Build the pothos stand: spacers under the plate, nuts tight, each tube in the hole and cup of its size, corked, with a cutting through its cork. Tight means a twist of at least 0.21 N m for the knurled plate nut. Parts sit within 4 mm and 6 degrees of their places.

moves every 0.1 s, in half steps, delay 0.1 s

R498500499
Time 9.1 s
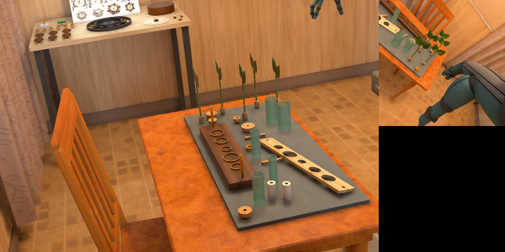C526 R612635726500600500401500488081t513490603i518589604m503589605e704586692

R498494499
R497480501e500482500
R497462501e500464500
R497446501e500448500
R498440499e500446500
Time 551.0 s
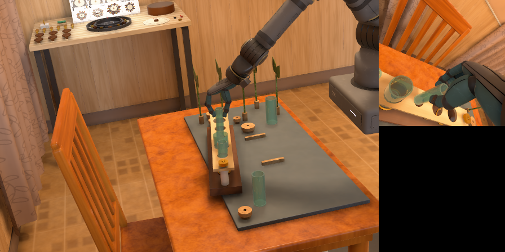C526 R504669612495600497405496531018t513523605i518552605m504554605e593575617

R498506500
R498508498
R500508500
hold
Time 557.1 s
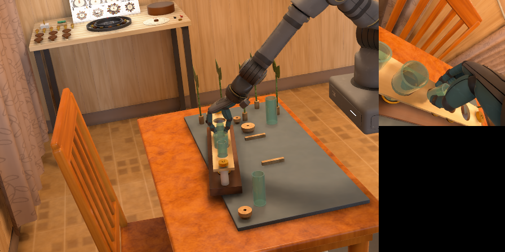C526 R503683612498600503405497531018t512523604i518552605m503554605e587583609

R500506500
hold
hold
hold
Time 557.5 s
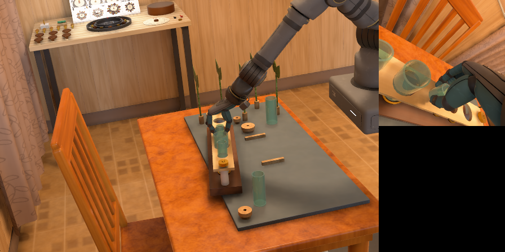C526 R503684612498600503405497531018t512523604i518552605m503554605e587584608

R500502502t501504500i500498500m500497499
hold
R500504502
R500504502
Rt501506499i500497499
Rt500507498m500497499
hold
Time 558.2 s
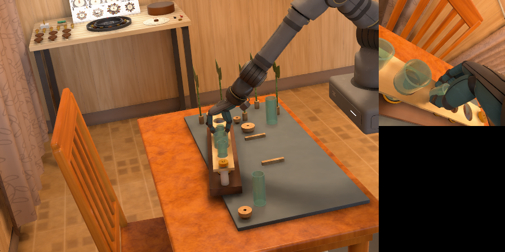C526 R503685612498600503405497531017t513523604i518552605m503554605e586584608

hold
Rt500503499i500498499m500498499
Rt500500501i500499500m501500500
Rt500499500i500501500m500501500
R500502502t500499500i500502500m500502500
Rt500498500i500503500m500503500
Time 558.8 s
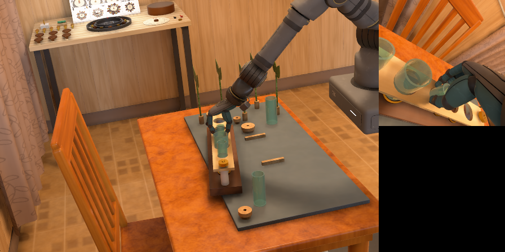C526 R503685612498600503405497531019t513522604i518552605m503555605e586584608

Rt500497500i500503500m500503500
Rt500492500i500510500m500508500
Rt500494500
hold
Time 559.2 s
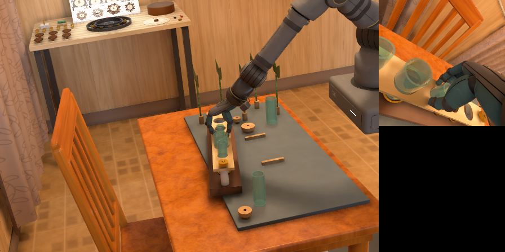C526 R504685612498600503405497531031t513517604i518559605m503561605e586584608

hold
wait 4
R498494502
R499488504
R499480504
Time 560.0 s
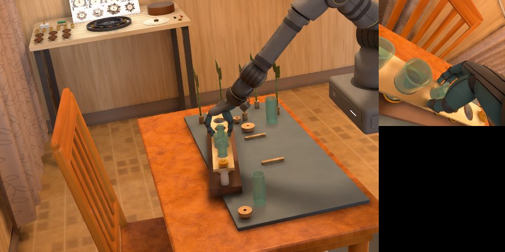C526 R503685612498600503405497531037t512515604i518564605m503564605e586584608

R500472502498500498500
R500464500
R500460500495500497500i499501500
R500462492
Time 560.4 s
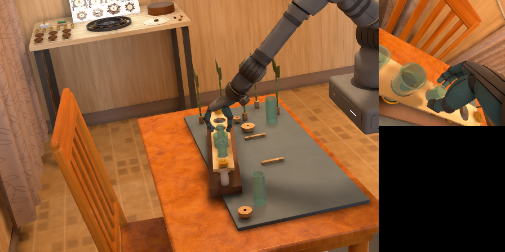C526 R503681612499600502405498532037t512515604i518564605m503564605e587581612

R500468480t500499500i500501500m500501500
R500476459498500498500i500501500
R498486441t500498500i500502500m500502500
R499494427e501512473
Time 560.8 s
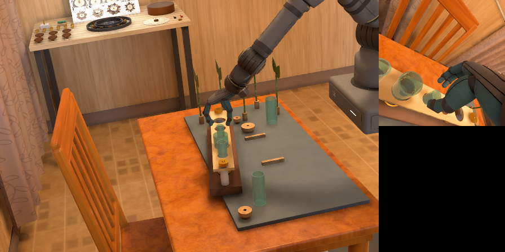C526 R504675609500600500405499531038t512514604i518565605m503565605e589578615

R498502421t500498500i500502500m500502500e499518465
R500502420e499520464
R499502425
R501500436
